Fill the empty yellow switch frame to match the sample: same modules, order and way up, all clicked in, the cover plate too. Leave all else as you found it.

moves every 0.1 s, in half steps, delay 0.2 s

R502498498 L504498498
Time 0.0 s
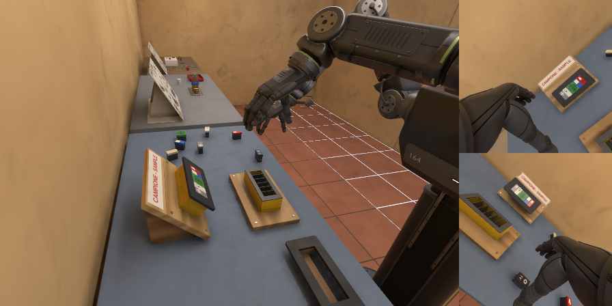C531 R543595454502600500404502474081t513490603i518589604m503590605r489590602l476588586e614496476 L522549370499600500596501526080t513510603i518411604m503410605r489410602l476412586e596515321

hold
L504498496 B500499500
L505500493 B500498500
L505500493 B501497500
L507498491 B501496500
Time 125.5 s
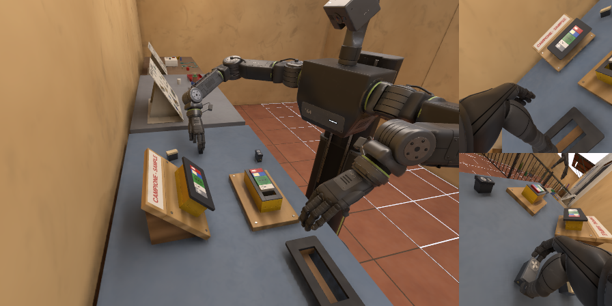C531 R473623475500600502526502403045t513510605i520570606m505567605r491534556l482533550e505558553 L552588339500600500598500521080t513510603i518411604m503410605r489410602l476412586e649546351

Rt500499500i500495500m500500499
Ri500494500m500501500
Ri500494500
Rt500505499i500498499m500497499r500500499
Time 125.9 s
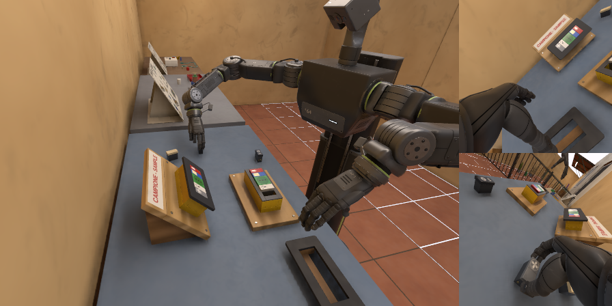C531 R473623475500600502526502403042t513510605i520565606m505565605r491534556l482533550e505558553 L552588339500600500598500521080t513510603i518411604m503410605r489410602l476412586e649546351

Rt501515498i499496499m500493499r500500498l500500498
Rt502523496i499492498m500490497r500500497
Rt502522496i499490498m500490498l501500498
Rt501522496i499488498m499489497r500500498l501501498
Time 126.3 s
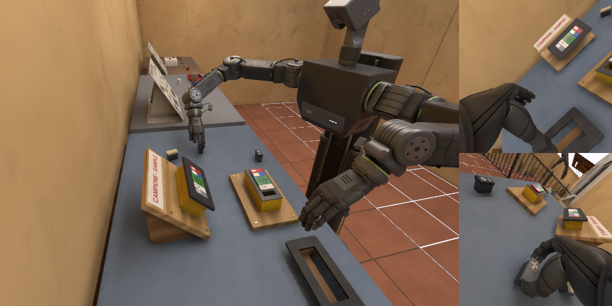C531 R473623475500600502526502403040t513511604i520564605m505564605r491534555l482533550e505558553 L552588339500600500598500521080t513510603i518411604m503410605r489410602l476412586e649546351

Rr500500498
Rr500500498l500500498
Rr500500498l500500498
hold
R502496500r500500498l500500498
R502488500
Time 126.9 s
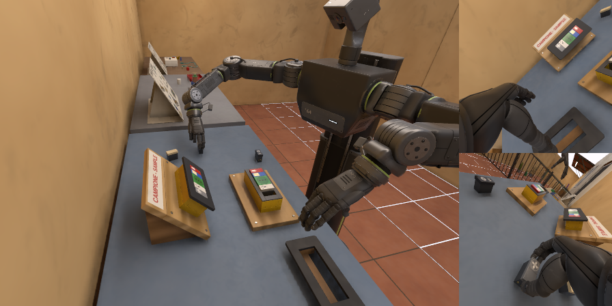C531 R473623475500600502526502403039t512512605i520563605m505563605r492534551l482534546e505558553 L552588339500600500598500521080t513510603i518411604m503410605r489410602l476412586e649546351

R502474500
R502458498500502502500t502523495r500501498l500501499
R505442495500504502500
R517430485500508500500
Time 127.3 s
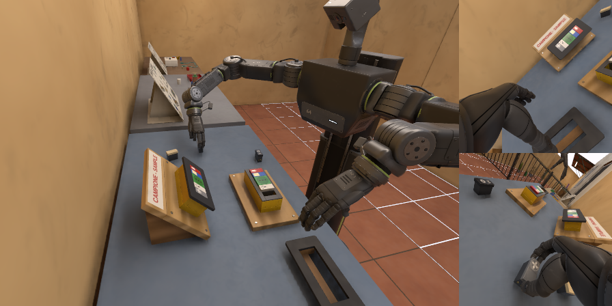C531 R473621475500600502526502403039t512512605i520563605m505563605r492534549l482534544e506557553 L552588339500600500598500521080t513510603i518411604m503410605r489410602l476412586e649546351

R530424471500516500500e505472507 Le498500500
R548434454500526500500
R558450444500534500500
R561464437498538500500
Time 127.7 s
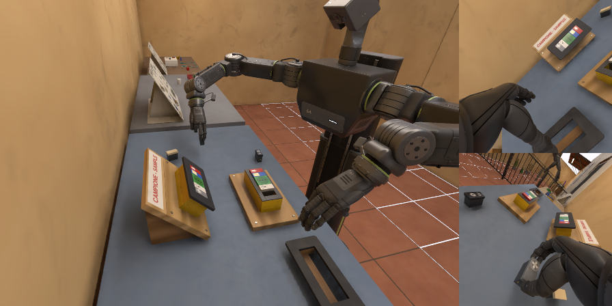C531 R476609472500600502520502402039t513512604i520564605m505563605r492535548l482535543e507554555 L552588339500600500598500521080t513510603i518411604m503410605r489410602l476412586e649546351

R560472434498540500500
R558476434498540500500
R556480433498540500500
R558484434498542500500e475478452
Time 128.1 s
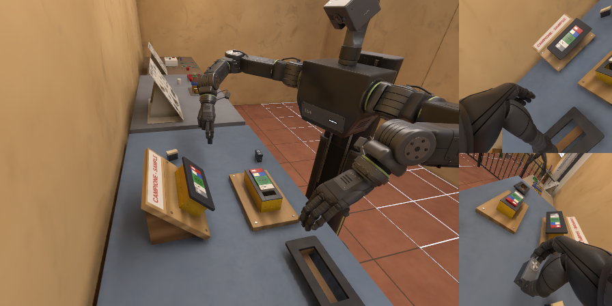C531 R486603461500600502498502400039t513512604i520564605m505563605r492535548l482535543e506551554 L552588339500600500598500521080t513510603i518411604m503410605r489410602l476412586e649546351

R560490434498542500500
R558494432498542500500
R556496431498542500500
R552496433498542500500
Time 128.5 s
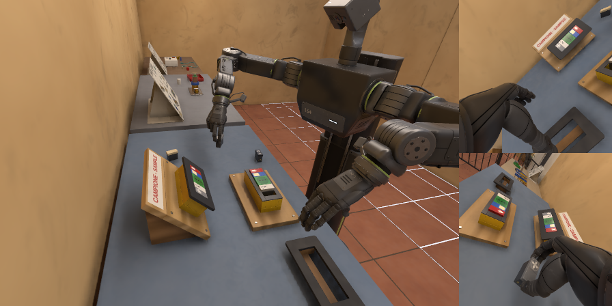C531 R495601449500600502474502404039t513512604i520564605m505563605r492535548l482535543e503547547 L552588339500600500598500521080t513510603i518411604m503410605r489410602l476412586e649546351

R549494434498542500500
R547496434498540500500e473486397
R547496436498540500500
R549498436498540500500e486480385
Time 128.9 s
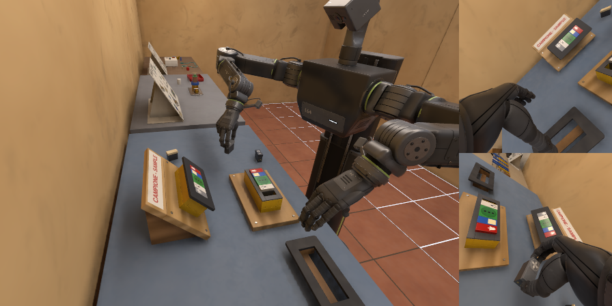C531 R504600437501600502451502413039t513512604i520564605m505563605r492535548l482535543e497546533 L552588339500600500598500521080t513510603i518411604m503410605r489410602l476412586e649546351

R549498436500542500500e495466379
R549498436500542500500e509448369
R549496436500542500500e524436366
R551498435500540500500e536434366
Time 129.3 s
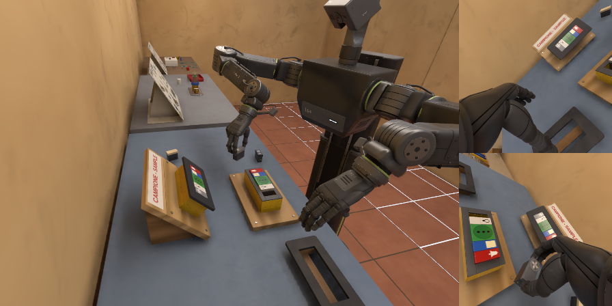C531 R512600425502600501431502427039t513512604i520564605m505563605r492535548l482535543e495542514 L552588339500600500598500521080t513510603i518411604m503410605r489410602l476412586e649545351

R552500433500540500500e551436365
R548500430500540502500e562442367
R543500425500540502500e573448374
R543498417498538502500e583456378
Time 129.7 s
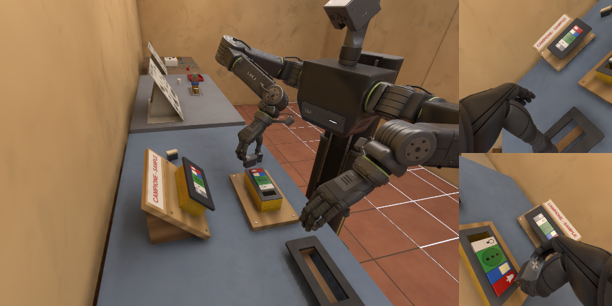C531 R521600414502600501416502446039t513512604i520564605m505563605r492535548l482535543e500531491 L552588339500600500598500521080t513510603i518411604m503410605r489410602l476412586e649546351

R543498413498534500500e575488388
R541502416498528500500e559520406
R535506425498520500500e547534424
R526514442498514502500e540532441
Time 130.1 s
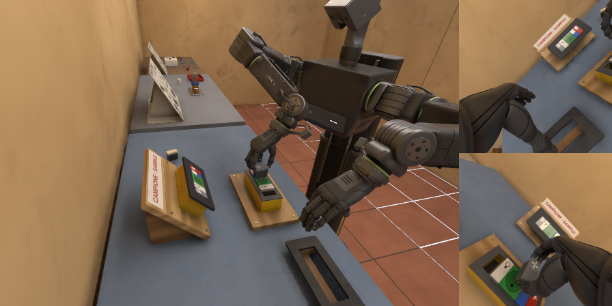C531 R528600399502600501406502466039t513512604i520564605m505563605r492535548l482535543e514524470 L552588339500600500598500521080t513510603i518411604m503410605r489410602l476412586e649546351

R521518457498508502500e533526454
R513522476
R508520489
R502514498
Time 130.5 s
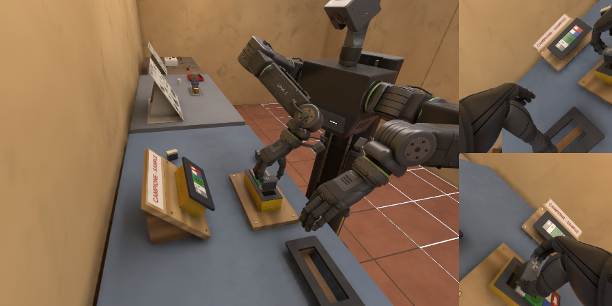C531 R532603389501600500403501474039t513512604i520564605m505563605r492535548l482535543e521529459 L552588339500600500598500521080t513510603i518411604m503410605r489410602l476412586e649546351

R500506502500500500500
hold
hold
hold
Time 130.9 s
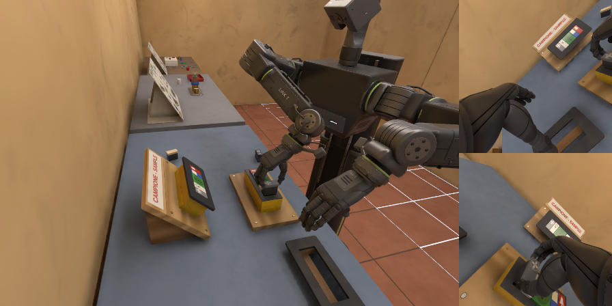C531 R533606388501600500403501474039t513512604i520564605m505563605r492535548l482535543e522531457 L552588339500600500598500521080t513510603i518411604m503410605r489410602l476412586e649546351

hold
hold
R501500506
hold
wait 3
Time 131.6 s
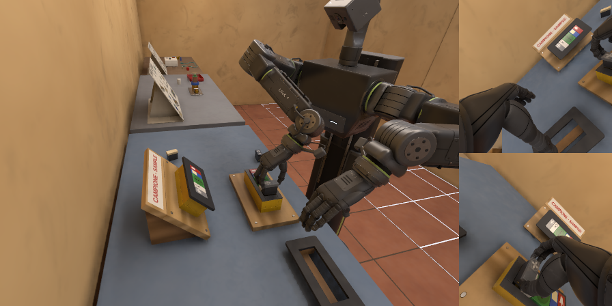C531 R533606388501600500403501474039t513512604i520564605m505563605r492535548l482535543e522531457 L552588339500600501598500521080t513510603i518411604m503410605r489410602l476412586e649546351

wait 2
R502500502
R501502504
R502504502
R502504502
R502504502
R502504502
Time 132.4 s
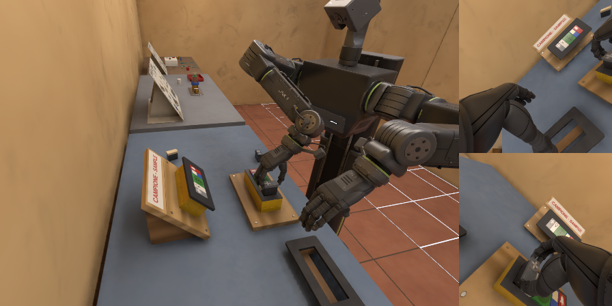C531 R533606388501600500403501474039t513512604i520564605m505563605r492535548l482535543e522531457 L552588339500600500598500521080t513510603i518411604m503410605r489410602l476412586e649546351

R502506502
R502506502
R502508502
R502508502
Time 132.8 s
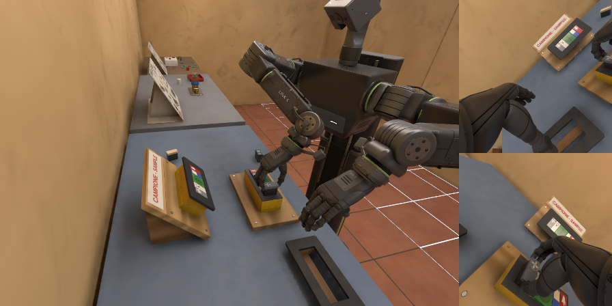C531 R533607388501600500403501474039t513512604i520564605m505564605r492535548l482535543e522532457 L552588339500600500598500521080t513510603i518411604m503410605r489410602l476412586e649546351

R502510502
R502510502
R502510502
R502510502e494518499
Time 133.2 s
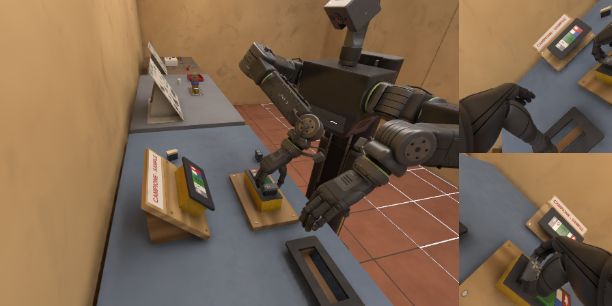C531 R533609388501600500403501474038t512512604i520564605m505564605r492535548l482535543e522533456 L552588339500600500598500521080t513510603i518411604m503410605r489410602l476412586e649546351

Rt503522496i498488498m500489497r500501499l500500499
R500508502
R500506502
R502506502
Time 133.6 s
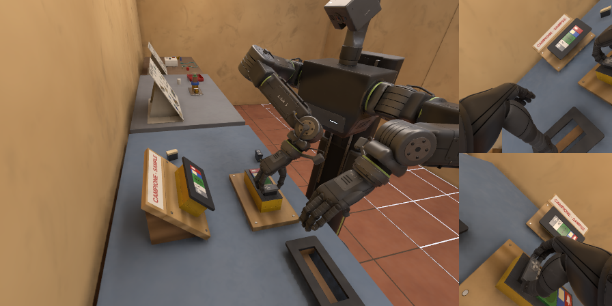C531 R533610388501600500403501474039t512512604i519564605m505564605r492535547l482535543e522535456 L552588339500600500598500521080t513510603i518411604m503410605r489410602l476412586e649546351

R502506502
R502504502
hold
hold
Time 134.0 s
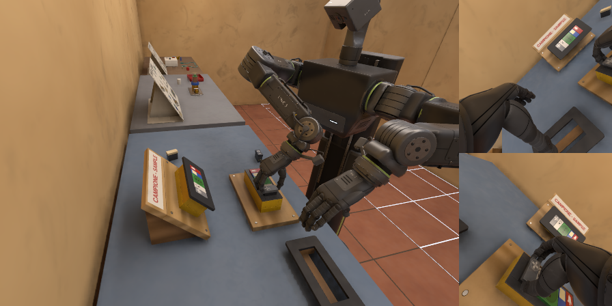C531 R533611388501600500403501474039t512512605i519563606m505563605r492536547l481535542e522536456 L552588339500600500598500521080t513510603i518411604m503410605r489410602l476412586e649546351

Rt501512499i500494499m500494499
R502500502t500499500i500499500m500499500
Ri500501500m500501500
Rt500499500i500502500m500502500
Rt500499500i500502500m500502500
Rt500498500i500503500m500503500
Rt501495500i500507500m500506500r500500502l500499503
Rt501496500i500506500r500499503
Rt501498500m500504500r500499506l501498505
R502496502r500499505l501499502
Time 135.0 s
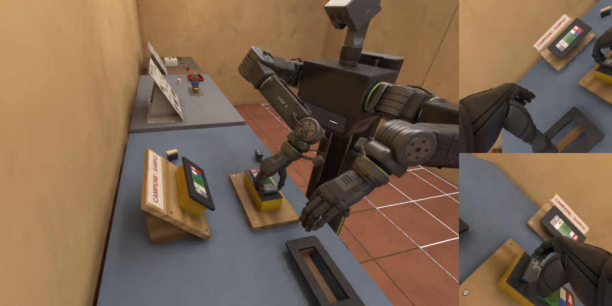C531 R533611388501600500403501474047t512508605i519568606m505568605r492536547l481535543e522536456 L552588339500600501598500521080t513510603i518411604m503410605r489410602l476412586e649546351

R502488502
R500480502l500500501
R500476502r500500502e504484503
R498476502i501500500e504484503
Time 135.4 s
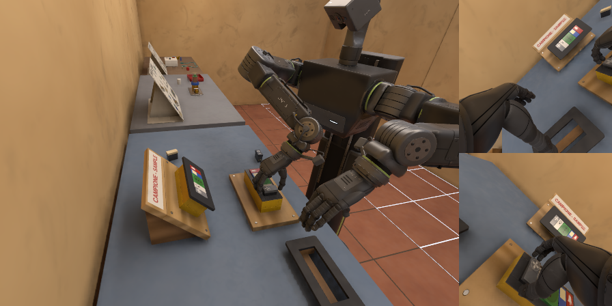C531 R533611388501600500403501474053t513506605i519572606m505572605r492534553l482533547e522535456 L552588339500600501598500521080t513510603i518411604m503410605r489410602l476412586e649546351

Rl500500501e504488501
R499490504l500500501
Rl500500501
Rt500503500i500498500m500498500l501500502
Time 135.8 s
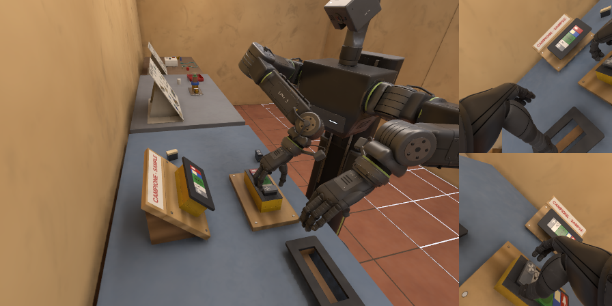C531 R533607388501600500403501474053t513506605i520572606m505572605r492534555l482533548e522533457 L552588339500600501598500521080t513510603i518411604m503410605r489410602l476412586e649546351

Rt500504500i500499500l501500501
Rt500511500i499496500m500495500r500500499l501500499
Rt500502500i500499500m500499500r500499500l500500501
Rt500508499i499495499m500495499r500500499l500500499
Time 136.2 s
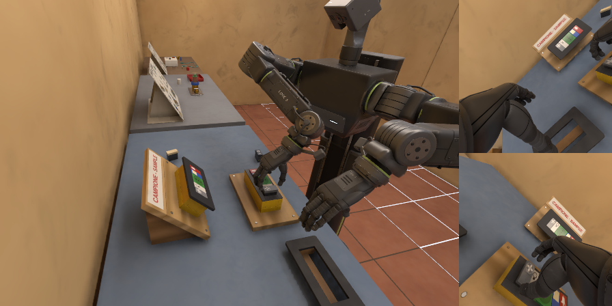C531 R533607388501600500403501474049t513509605i520571606m505570605r492534555l482533550e522532457 L552588339500600501598500521080t513510603i518411604m503410605r489410602l476412586e649546351

Rt500501500i500499500m500498500r500500501l500500501
Rt500506500i500494500m500493500
Rt500510500i500490500m500489500
Rt500511500i500488500m500489500
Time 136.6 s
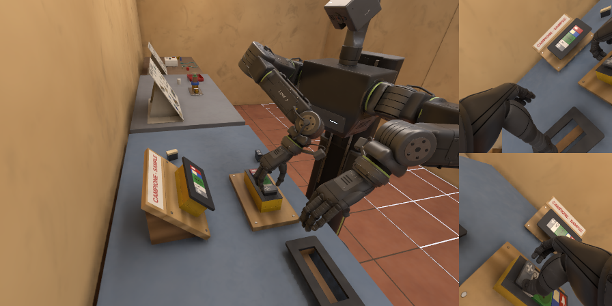C531 R533607388501600500403501474039t513515604i520567605m505566605r492534555l482533549e522532457 L552588339500600501598500521080t513510603i518411604m503410605r489410602l476412586e649546351

Rt500511500i500487500m500489500
Rt500502500i500496500m500499500
Rt500510497i500495498m500495498r500500498l500500499
Rt500502500i500496500m500497500r500499500l500500501
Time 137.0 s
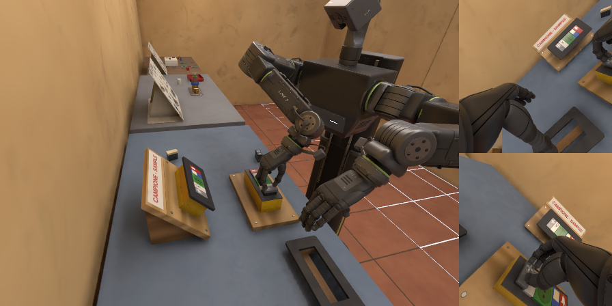C531 R533607388501600500403501474014t513527605i520554606m505553605r492534555l482533550e522532457 L552588339500600501598500521080t513510603i518411604m503410605r489410602l476412586e649546351

Rt500504499i500497500m500498500r499500500l500500499
Rt501508497i499495499m500497499r500500499l500500499
Rt500500501i500498500m500498501r500500501l501500500
Rt500502500i500498500m500498500r501500500l501500500
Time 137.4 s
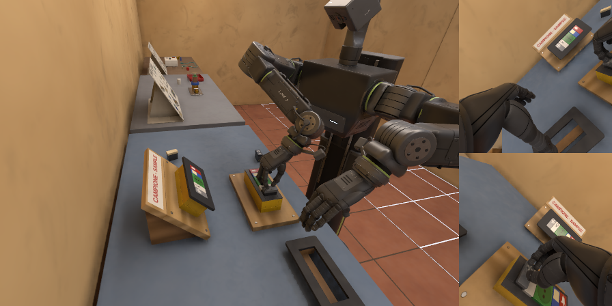C531 R533607388501600500403501474007t513531604i520550605m505551605r491534555l482533550e522532457 L552588339500600501598500521080t513510603i518411604m503410605r489410602l476412586e649546351

Rt499494502i501501501m500501501r500500501l500500501
Rt500501500i500499500m500499500
Rt499497501i500501501
hold
Ri500501500
Rt500499500
